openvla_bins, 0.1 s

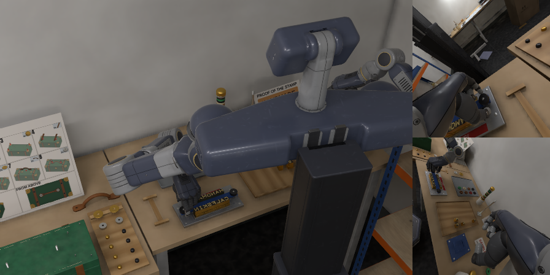R 439 -103 1695, -1 75 66, -90 -29 32, 20, tips 17 22 106, 17 71 107, 6 44 75, -10 40 66, -22 39 60. L -74 237 1708, 2 79 62, -44 -55 71, 21, tips 16 -21 125, 15 -73 125, 6 -43 72, -10 -41 63, -21 -40 57. Base. Camera 2147, 0 -75 -66

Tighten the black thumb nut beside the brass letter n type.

128 128 128 128 128 128 54 128 128 128 128 128 128 128 128 128 128 128 128 128 128 128 128 128 128 127 116 117 55 128 128 128 128 128 128 128 128 128 128 128 129 128 128 129 128 128 128
